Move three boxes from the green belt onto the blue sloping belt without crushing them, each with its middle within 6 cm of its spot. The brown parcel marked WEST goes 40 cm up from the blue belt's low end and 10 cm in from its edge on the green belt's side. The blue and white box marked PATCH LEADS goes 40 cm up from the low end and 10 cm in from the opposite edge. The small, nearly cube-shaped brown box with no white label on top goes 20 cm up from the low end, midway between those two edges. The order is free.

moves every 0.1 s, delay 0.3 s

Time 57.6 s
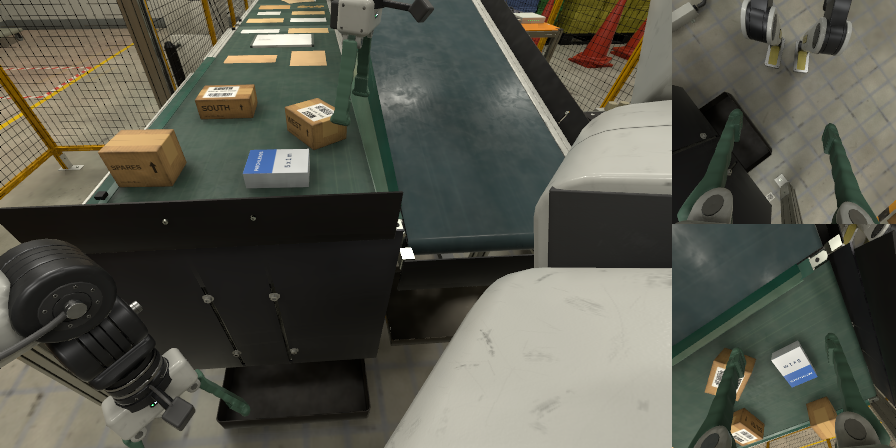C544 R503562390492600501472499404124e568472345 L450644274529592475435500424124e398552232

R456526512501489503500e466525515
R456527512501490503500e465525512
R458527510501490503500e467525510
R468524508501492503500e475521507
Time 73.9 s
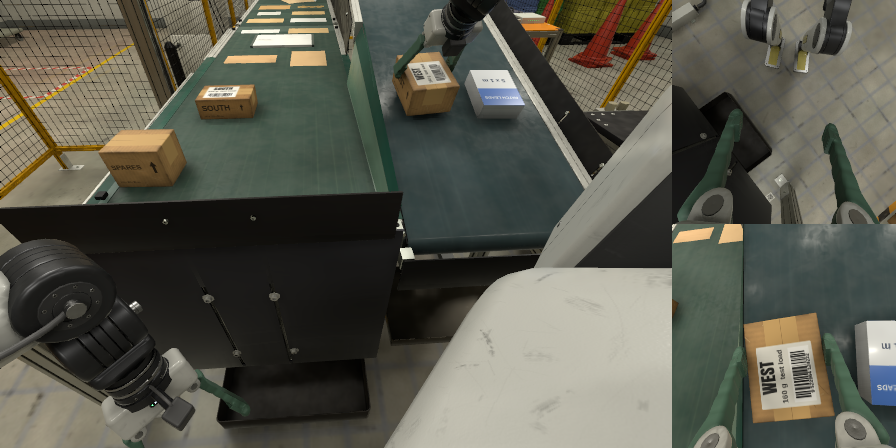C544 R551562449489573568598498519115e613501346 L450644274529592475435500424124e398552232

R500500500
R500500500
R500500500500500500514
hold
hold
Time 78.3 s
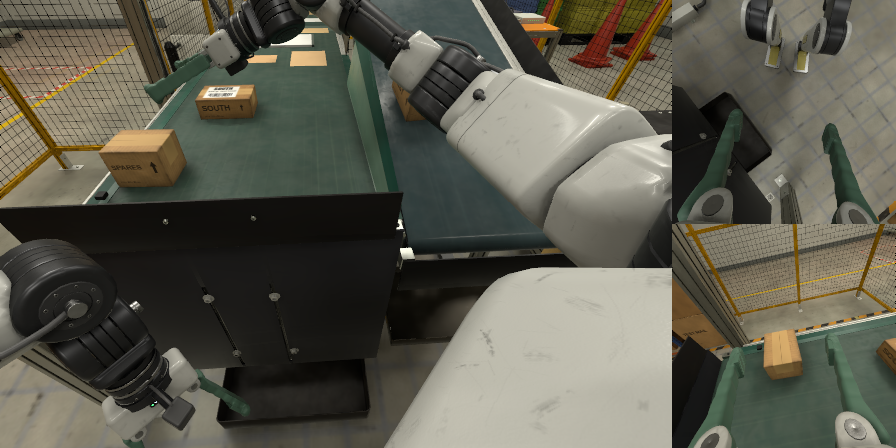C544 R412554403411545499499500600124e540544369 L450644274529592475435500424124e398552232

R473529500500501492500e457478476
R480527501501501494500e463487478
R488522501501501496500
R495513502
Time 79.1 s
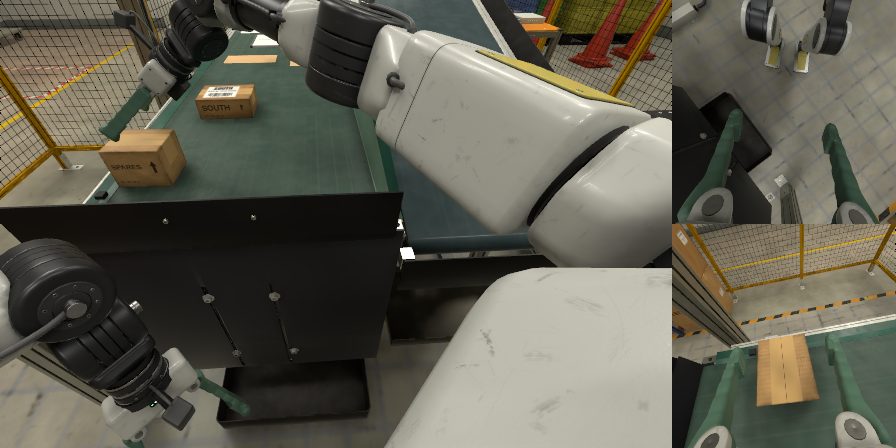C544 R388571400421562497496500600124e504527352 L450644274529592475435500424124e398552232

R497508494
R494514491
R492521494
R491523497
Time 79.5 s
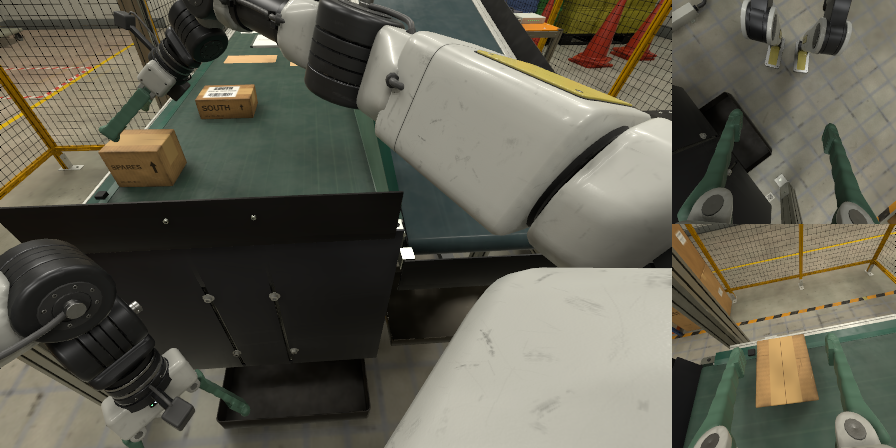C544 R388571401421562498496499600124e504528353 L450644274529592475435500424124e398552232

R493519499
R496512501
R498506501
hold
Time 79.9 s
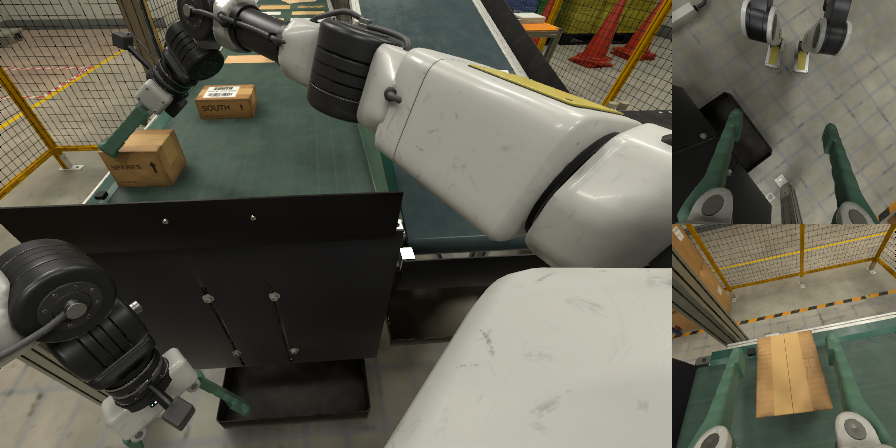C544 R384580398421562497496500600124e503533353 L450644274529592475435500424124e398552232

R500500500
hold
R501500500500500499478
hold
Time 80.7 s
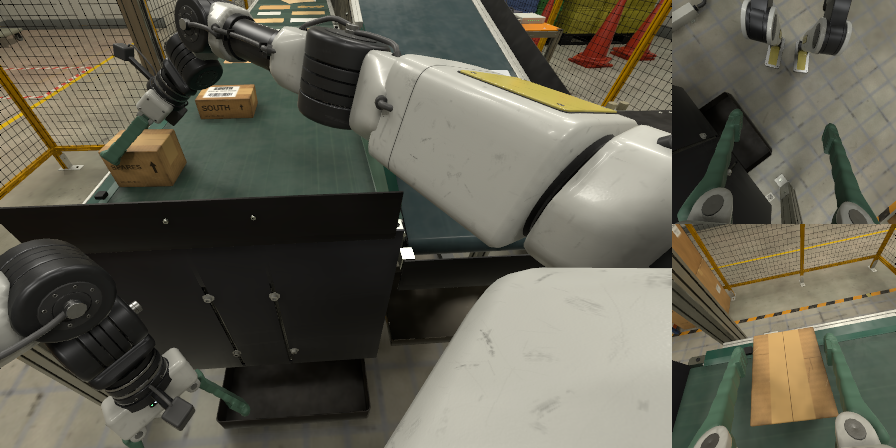C544 R383583398422562497496500600114e501534351 L450644274529592475435500424124e398552232

hold
hold
hold
hold
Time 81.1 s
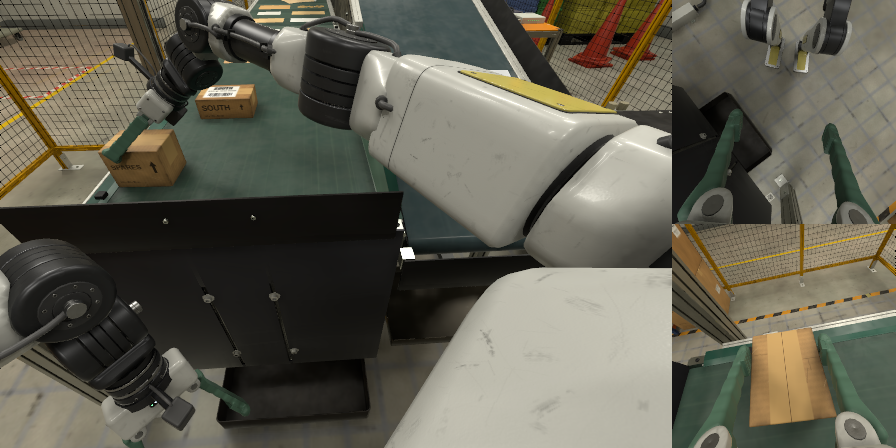C544 R383583398422562498497499600103e501534351 L450644274529592475435500424124e398552232

R506487500500500500493
R513475500
R524468501501500500500
R534470499502500500500
R542474500502500500500e551508524
R547480500501499500500
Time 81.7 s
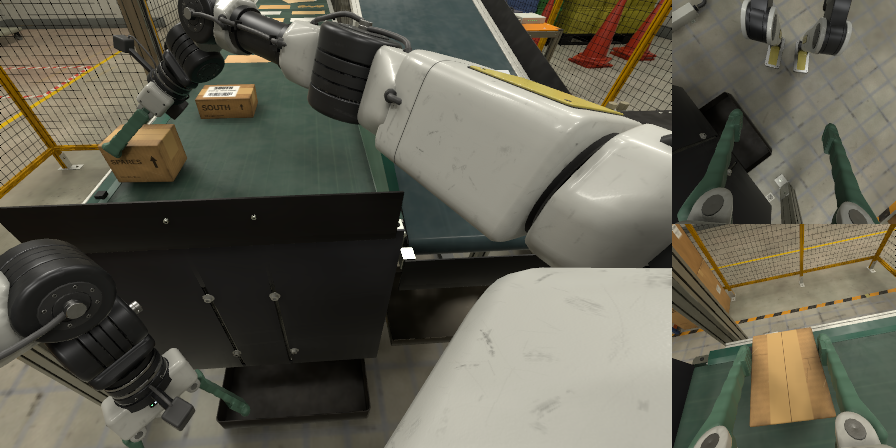C544 R386578398422562498497499600102e506533354 L450644274529592475435500424124e398552232

R550485499501499500500
R552487498502499500500
R549490498
R541494499501499499500
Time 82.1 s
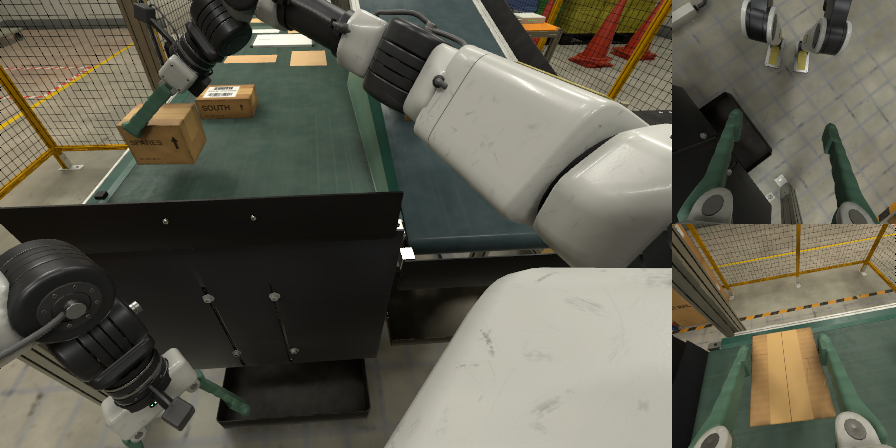C544 R400568398422562501498496600102e527536365 L450644274529592475435500424124e398552232

R527497499
R511498500
R502499500
hold
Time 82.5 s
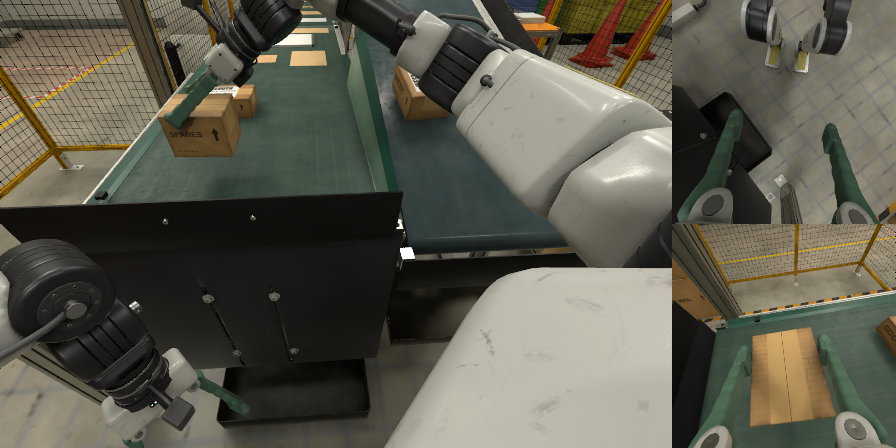C544 R424563398422563502497493600102e548538370 L450644274529592475435500424124e398552232

hold
hold
hold
hold
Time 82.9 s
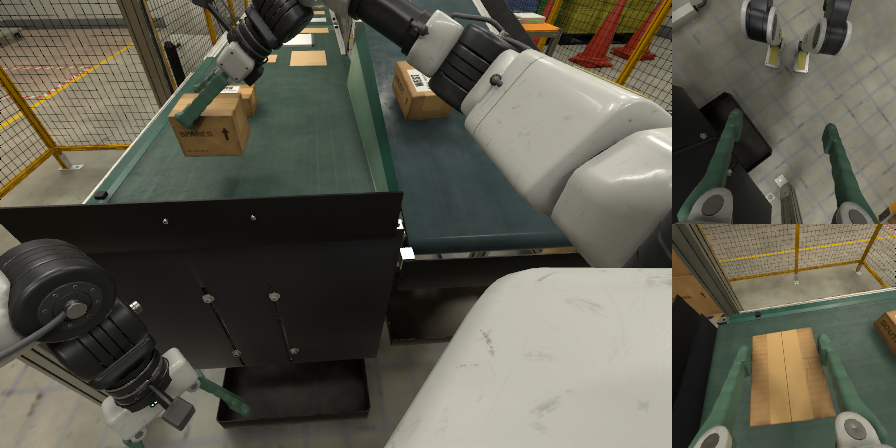C544 R427563398422563502497493600102e550538370 L450644274529592475435500424124e398552232

hold
R515497499501500500500
R532496499502500499500
R546496499
R551498498501499499500
R553498499502499499500
R554498499502500499500
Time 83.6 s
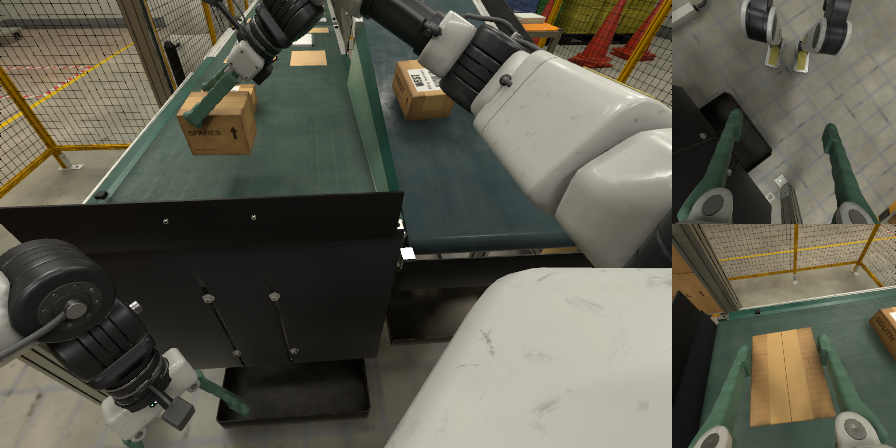C544 R433562398422563503497491600102e557539370 L450644274529592475435500424124e398552232

R555497498502500499500
R555498498
R554498499501499499500
R554499499502499499500
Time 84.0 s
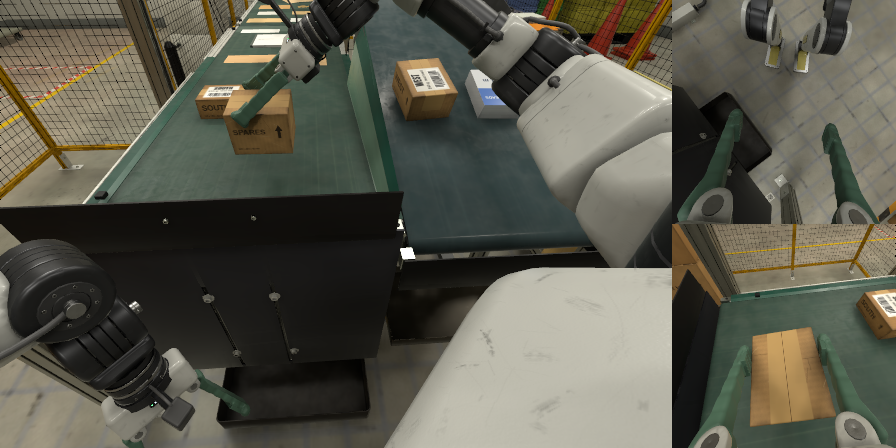C544 R456562397423563505497488599102e578540369 L450644274529592475435500424124e398552232

R554499499502499499500
R554498498502499499500
R554499498502499499500
R554499498502499499500
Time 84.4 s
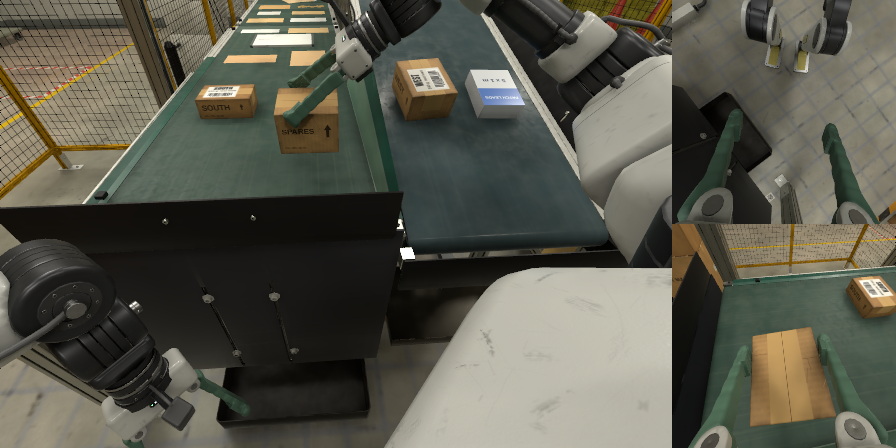C544 R477561397423564507497486599102e600538361 L450644274529592475435500424124e398552232

R554500499502499499500e538488468
R554500499502499499500
R554500498
R554501498502499499500
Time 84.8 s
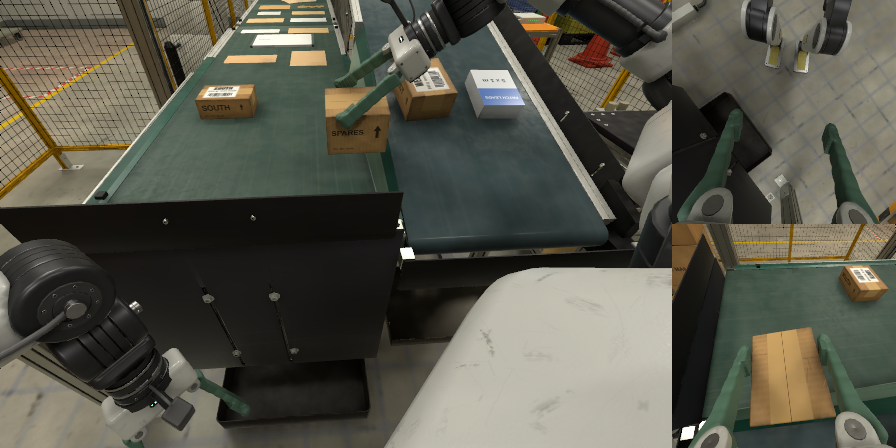C544 R500561396424564508496483598102e620532349 L450644274529592475435500424124e398552232

R553500499
R553501499502499499500e521493469
R553501499502499499500e517495472
R553503499502499499500
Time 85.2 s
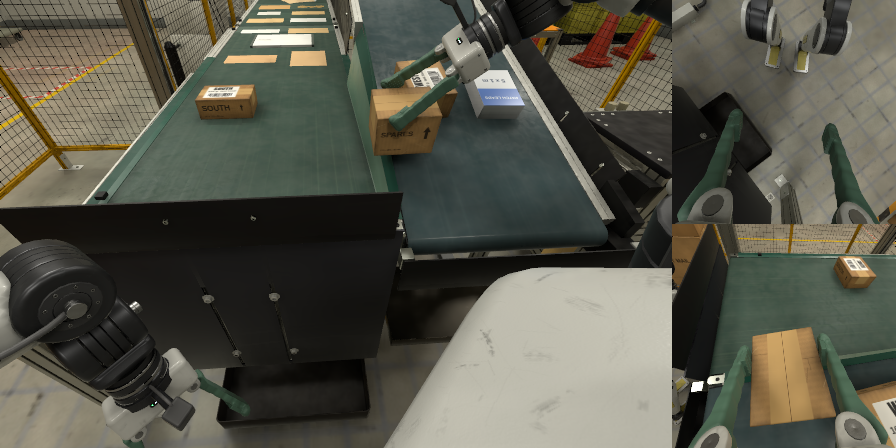C544 R527561396424564509494479598102e635528333 L450645274529592475435500424124e398552232

R552504499502499499500
R549505500502499500500
R542507501
R534511502501500499500
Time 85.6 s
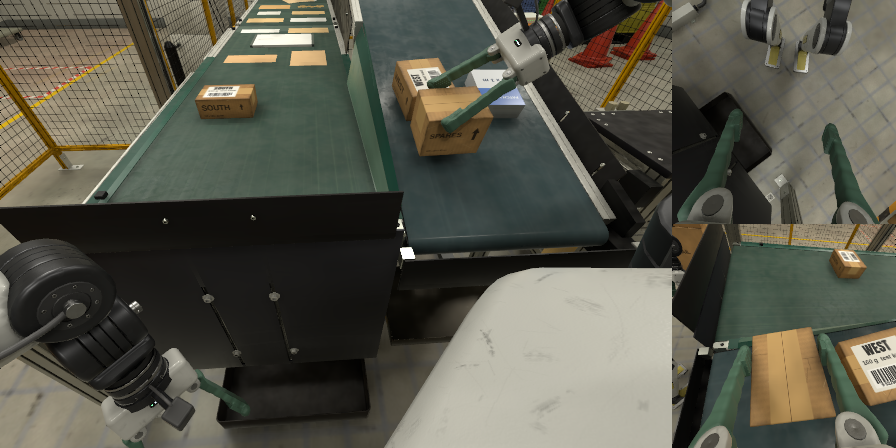C544 R548561396424564510493476597102e643524320 L450644274529592475435500424124e398552232

R521515504
R510518505e499505504
R503516504
R500511503
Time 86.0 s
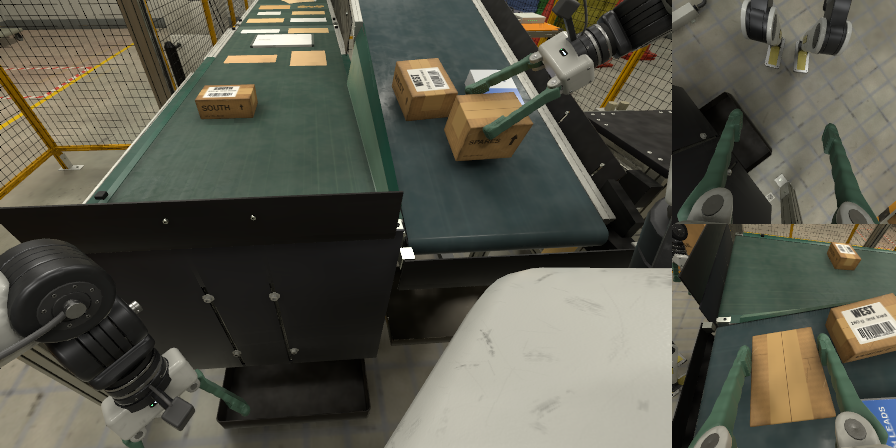C544 R569565396424564511492474596102e646520312 L450644274529592475435500424124e398552232

R500504501
hold
hold
R499501500500499500522
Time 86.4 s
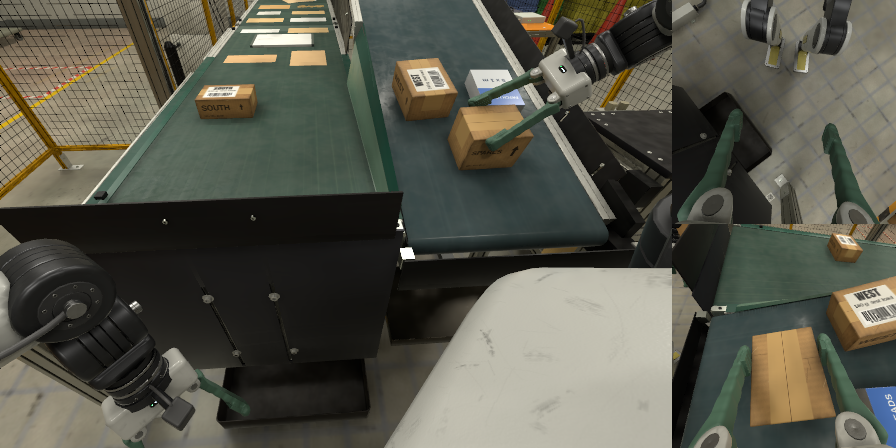C544 R572572398424564512492473596102e646522313 L450644274529592475435500424124e398552232

hold
hold
hold
hold
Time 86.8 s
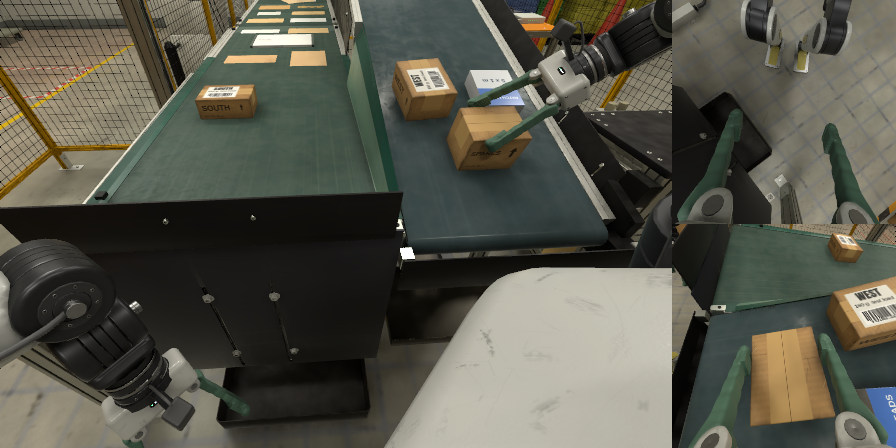C544 R572572398424564511492473596107e646522313 L450644274529592475435500424124e398552232

hold
hold
hold
R501501501
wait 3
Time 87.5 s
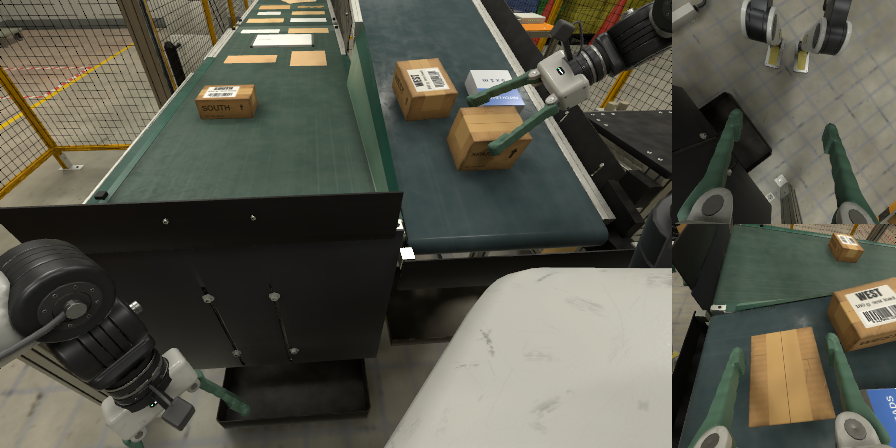C544 R572572398424564511491473596124e646522313 L450644274529592475435500424124e398552232

R504487496500501500500
R509474493
R514464490
R516461489
R513466491
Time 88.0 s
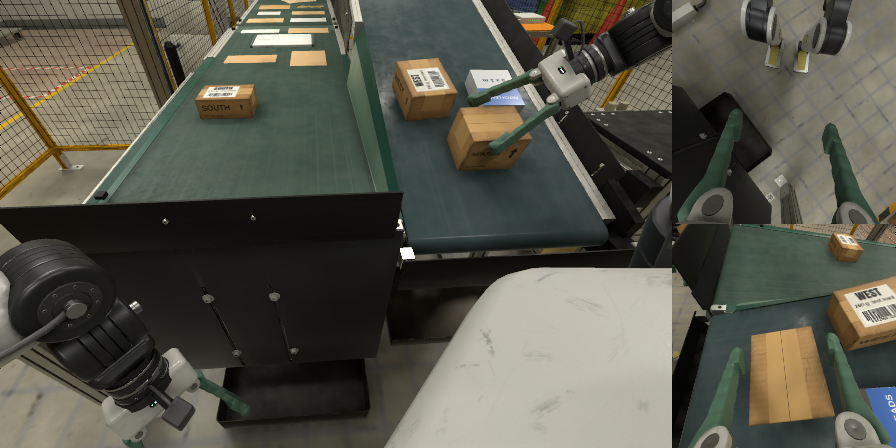C544 R572572398424564511492473596124e646521313 L450644274529592475435500424124e398552232

R509476494e498488496
R505487498
R501496500
hold
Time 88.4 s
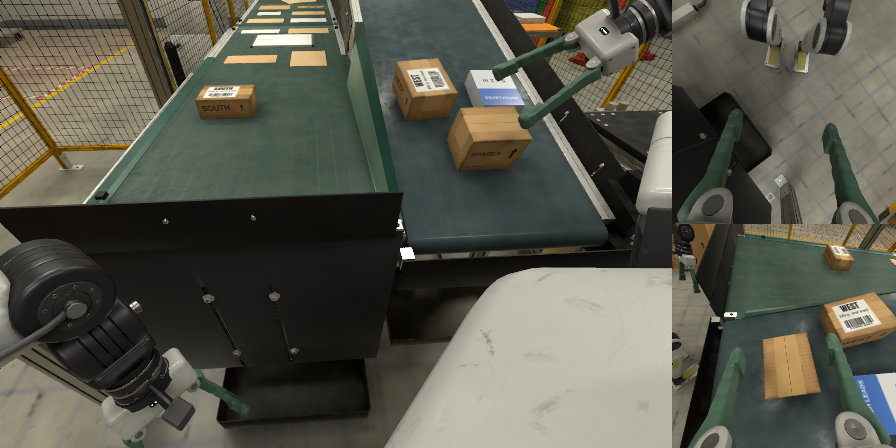C544 R579555394424564512493473596124e646513307 L450644274529592475435500424124e398552232

hold
hold
hold
hold
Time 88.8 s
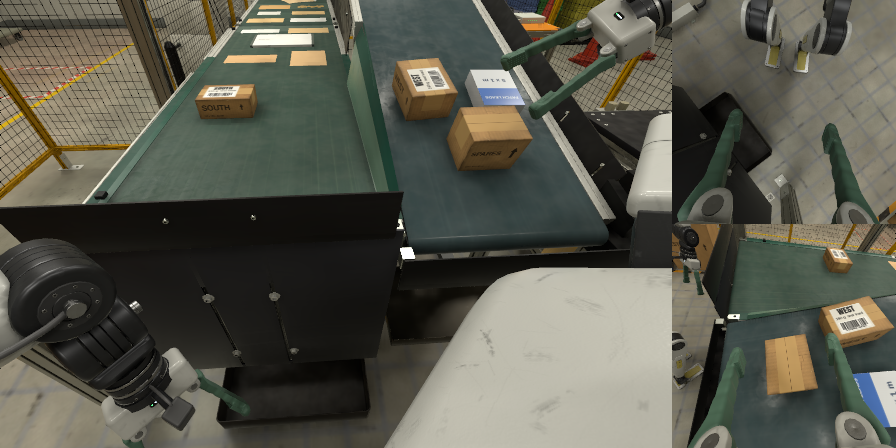C544 R580552393424564512492473596124e646511307 L450644274529592475435500424124e398552232

hold
hold
hold
hold
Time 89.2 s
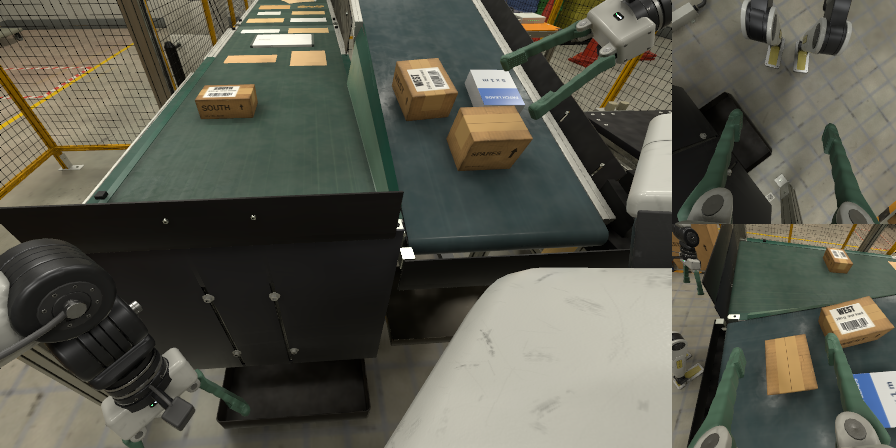C544 R580552393424564512492473596124e646511307 L450644274529592475435500424124e398552232

hold
hold
hold
hold
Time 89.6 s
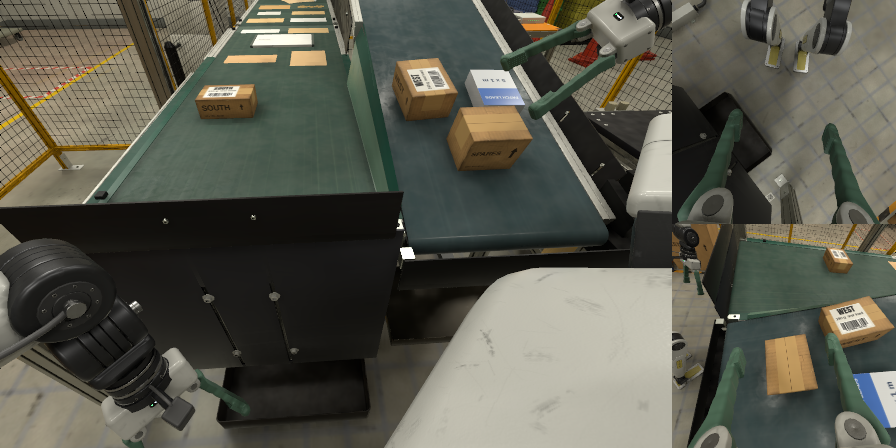C544 R580552393424564512492473596124e646511307 L450644274529592475435500424124e398552232

done
